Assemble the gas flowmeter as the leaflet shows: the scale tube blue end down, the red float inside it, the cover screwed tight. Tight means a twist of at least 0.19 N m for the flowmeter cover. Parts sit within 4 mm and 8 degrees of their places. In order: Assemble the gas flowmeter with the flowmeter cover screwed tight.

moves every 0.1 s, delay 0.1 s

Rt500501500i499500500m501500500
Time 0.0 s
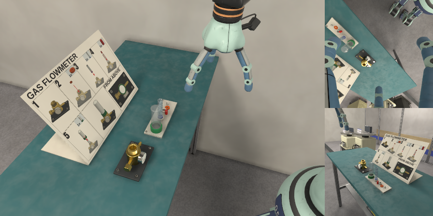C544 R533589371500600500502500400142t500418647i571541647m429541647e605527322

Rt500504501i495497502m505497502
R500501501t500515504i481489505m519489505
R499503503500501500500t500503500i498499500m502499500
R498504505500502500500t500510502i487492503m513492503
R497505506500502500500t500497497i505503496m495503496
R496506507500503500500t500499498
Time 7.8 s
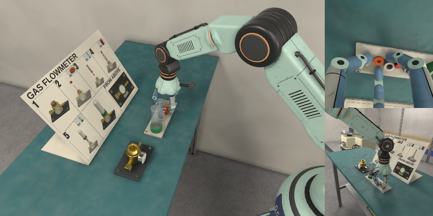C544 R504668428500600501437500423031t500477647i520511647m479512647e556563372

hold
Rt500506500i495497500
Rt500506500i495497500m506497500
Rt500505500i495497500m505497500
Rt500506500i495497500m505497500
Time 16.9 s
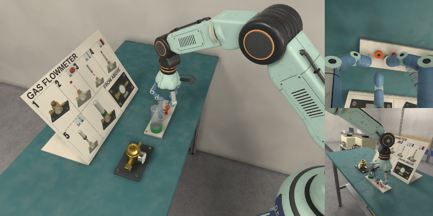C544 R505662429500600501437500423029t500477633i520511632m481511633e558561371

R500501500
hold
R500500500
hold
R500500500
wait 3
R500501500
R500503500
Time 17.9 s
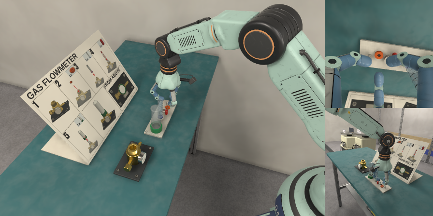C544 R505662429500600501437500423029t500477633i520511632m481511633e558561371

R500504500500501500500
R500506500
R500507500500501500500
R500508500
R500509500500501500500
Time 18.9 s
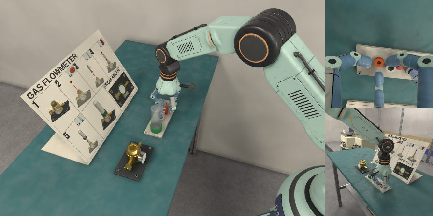C544 R505670429500600500434500425029t500477633i520511632m481511633e556564373

R500505500
hold
R500501500
hold
hold
hold
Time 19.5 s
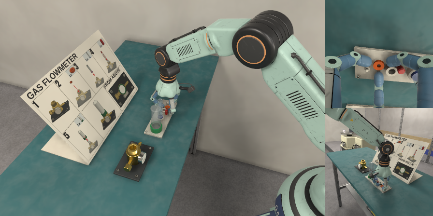C544 R505672429500600500433500425029t500477633i520511632m481511633e556565374

R500501500
hold
R500501500
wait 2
Rt500504500i496498500m504498500
hold
Rt500504500i496498500m504498500
Rt500504500i496498500m504498500
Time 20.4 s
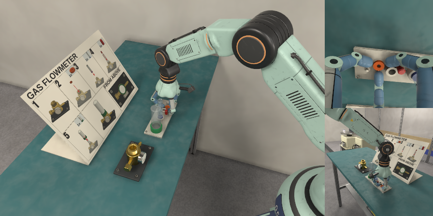C544 R505672429500600500433500425024t500480633i518510632m483510633e555565374

Ri496498500m504498500
Rt500504500i496498500m504498500
Rt500499500i499500500m500499500
Rt500501499i497499498m503498498
Rt500502498i496498497m504497497
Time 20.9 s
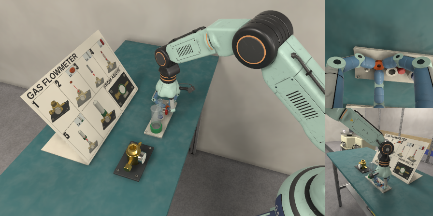C544 R505672429500600500433500425016t500484633i514508633m487508633e555565374

Rm504498497
Rt500503498i496497498m504498498
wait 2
R500497500t500503499
R500493500
R500491500
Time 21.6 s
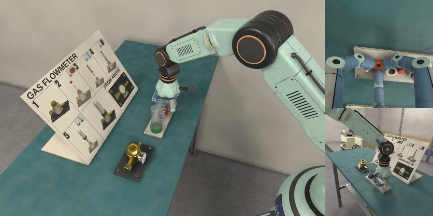C544 R505672429500600500433500425015t500484632i513508632m487507632e556565373

R501491500
R500491500
R500490500
R500490500
R500492500
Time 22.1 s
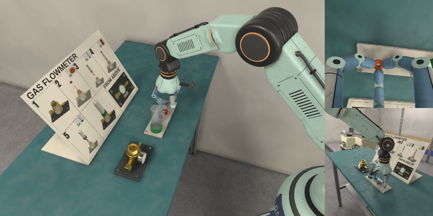C544 R505667429500600500433500425014t500484632i513508632m487507632e557563372

R500495500
hold
hold
Ri497497498
hold
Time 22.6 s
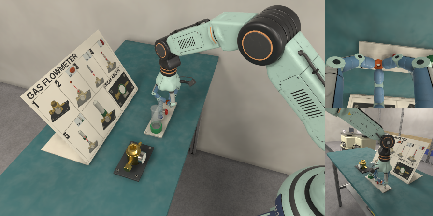C544 R505664429500600500433500425014t500484632i513508632m487507632e557562372

R500499500
R500497500
R500494500
R501491500
R501488500
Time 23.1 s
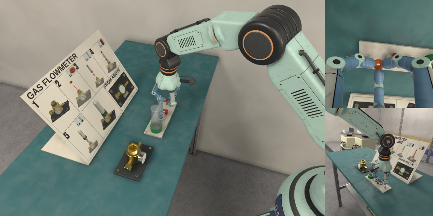C544 R505663429500600500433500425014t500484632i513507632m488507632e558561371

R500485500
R499483500
R500481499
R500478498
R499476497
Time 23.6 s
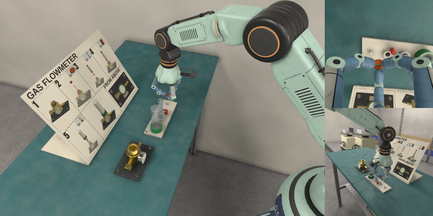C544 R505655429500600500433500425014t500484632i513507632m488507632e560558370

R498476494
R497475490t500503498i498496498
R495476486499499500500
R492477482499498500500
R490481478500495500500
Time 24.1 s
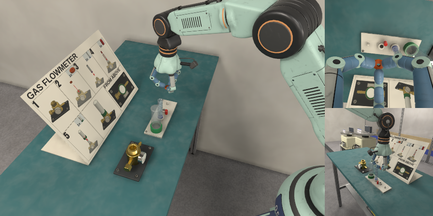C544 R503641424500600500434500425014t500484632i514506632m488507632e562553365

R488484474500493500500
R487489472500491499500
R486491471500489500500i496499498m503497498
R486494470499488500500
R486495469499487500500
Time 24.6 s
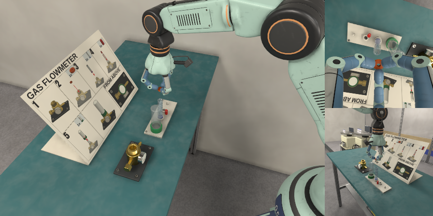C544 R497633410500600501445500416014t500484632i514506632m488507632e563549357

R486497469500486500500
R486499468500485500500
R485500468500485500500
R485501469499485500500
R486503470499484500500
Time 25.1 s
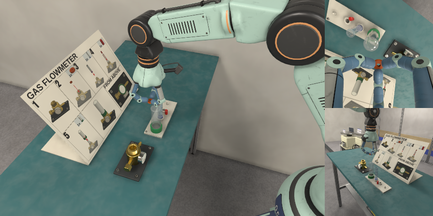C544 R489632393500600501470501405014t500484632i513507632m487506632e561547349

R486505471500484500500
R487506472500486500500
R487508474500487501500
R488510476499487501500
R489511477499489500500
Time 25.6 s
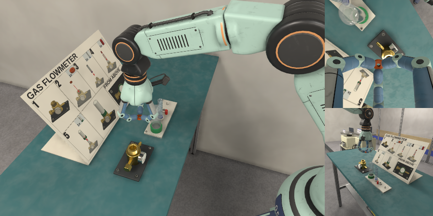C544 R481634377500600501497501400014t500484632i513507632m487506632e558548344

R490513481500491500500
R492516484500492500500
R495518488500494500500
R496519493
R498517496500499501500
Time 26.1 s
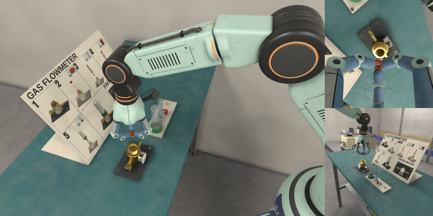C544 R476642367500600500515500401014t500484632i513507632m487506632e554551341

R499515498m504499498
R500513499
R500510500
R500507500
R500504500
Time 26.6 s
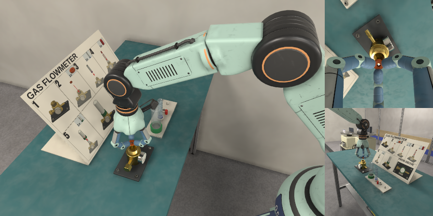C544 R476650366499600500516500401014t500484632i513507632m487506632e552553341

hold
hold
hold
R500501500
R500502500
R500503500
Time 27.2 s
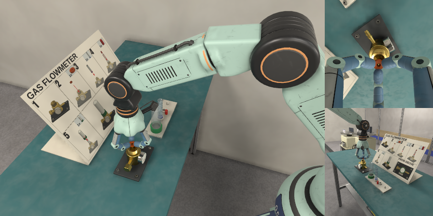C544 R476652366499600500516500401014t500484632i513507632m487506632e552553341

R501504500
R501505500
R500506500
R500506499
R500505499
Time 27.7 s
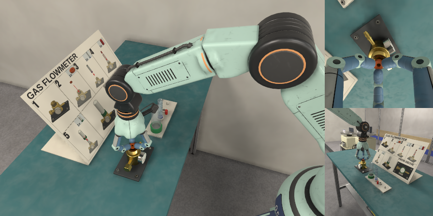C544 R476654366499600500516500401014t500484632i513507632m487506632e551554342

R501503500
R501502500
R500501500
hold
Rm505500498
hold
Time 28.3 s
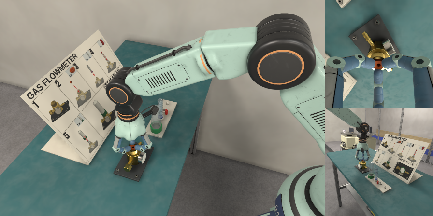C544 R476656366499600500516500401014t500484632i513507632m487506632e551554342

hold
hold
R500500501
hold
Rm503497498
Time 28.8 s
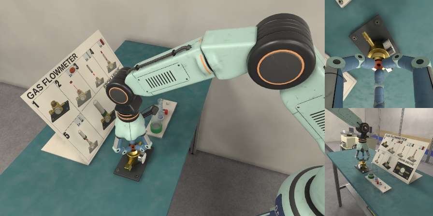C544 R476656366499600500516500401014t500484632i513507632m488508632e551554342

hold
hold
Rt500501500i498499499m502499499
Rt500501500i501500500m501500500
Rt500498500i502501500m498501500
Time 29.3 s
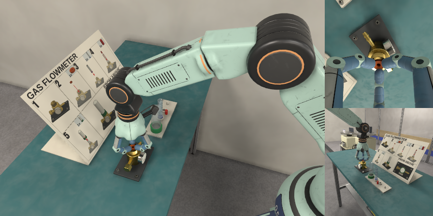C544 R476656366499600500516500401014t500484632i513507632m488508633e551554342

Rt500495500i504502500m496502500
Rt500494500i505503500m493504500
Ri504503500m494503500
hold
Rm498500500
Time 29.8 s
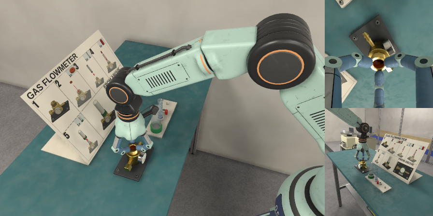C544 R476656366499600500516500401025t500479632i518509632m483511633e551554342

Rt500498500i502502500m498500500
R499498500
R499496500t500497500i503502500m498501500
R500495500
R501494500t500497500i503502500m497502500
R500493500
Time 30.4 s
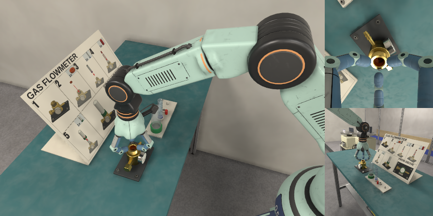C544 R476654366499600500516500401032t500476632i521512632m479512633e551554342

R500494500t500497501i503501501m497502500
R500495500
R500497500i501501500
hold
hold
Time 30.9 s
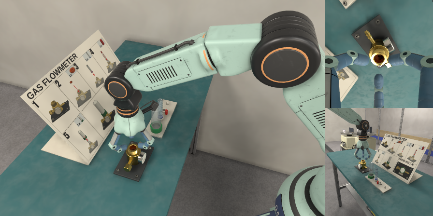C544 R476651366499600500516500401040t500472633i524514633m476514633e552553341

hold
R500498500
R500496500
R500493500
R501490501
R501487503500501499500
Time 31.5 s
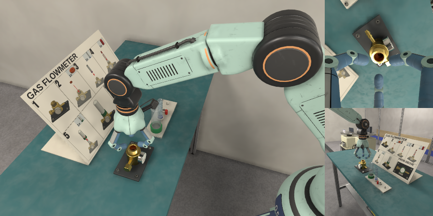C544 R476649366499600500516500401040t500472633i524514632m476514633e552552341

R502485504500502499500
R503483507500503500500
R505482511500504500500
R507483516500505500500
R509486519500506500500t500501499i500499500m501500500
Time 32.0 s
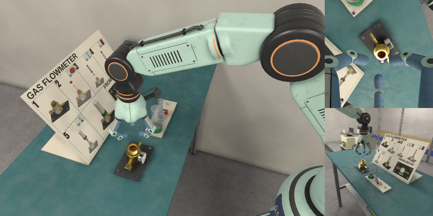C544 R478640370500600500510500401040t500472633i524514632m476514633e555550342

R510489522500506500500
R511490525500507500500t500501500
R512492527500507500500
R513494529500507500500
R513496530500507499500
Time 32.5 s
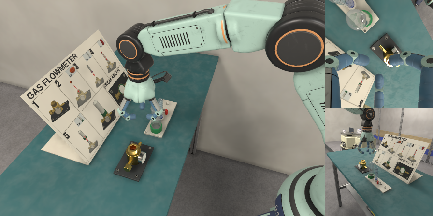C544 R484634384499600500497500400039t500473633i524513632m477514633e559548346

R513497529500507499500i499500500m501499500
R512498529500506500500m500499500
R513499529500506500500
R513502529501505500500
R513504529501504500500
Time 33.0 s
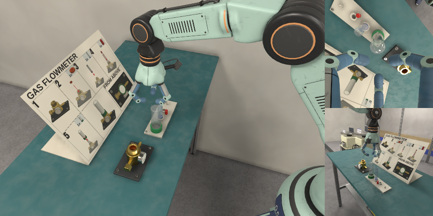C544 R491633400500600500485500401038t500473633i523513632m477513633e561548352

R511508527500503500500
R510513524500502500500m501500500
R508518517
R505523510
R502523506
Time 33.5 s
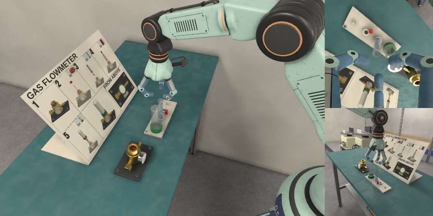C544 R497640412500600500481500402037t500473633i523513632m477513633e561551359

R501522502
R501521500m499500500
R501518500t500501500m501500500
R500514500i499500500m499500500
R500512500m500501500
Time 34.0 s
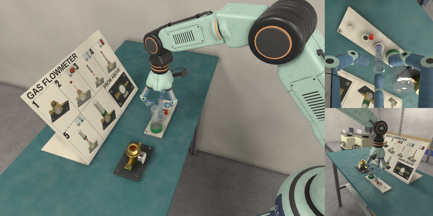C544 R497651413500600500481500402037t500473633i523513632m478513633e559554361

R500508500m499500500
R500505500
hold
hold
Rm501500500
